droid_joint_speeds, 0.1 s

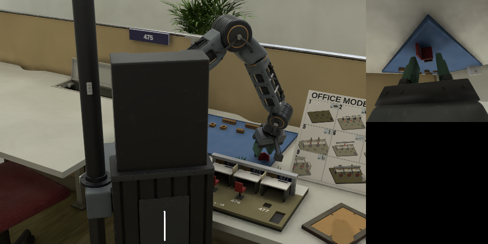R joints 81 46 107 49 40 -134, 220 -411 49, 48 10 -87, -19 98 0, 39. Torso joints 489. Base. Camera -1267 136 812, 91 -16 -39, -17 -99 0

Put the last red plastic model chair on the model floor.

[-0.01, 0.05, -0.02, 0.03, -0.03, -0.04, 0.59, 0.000, 0.000, 0.000, 0.00]
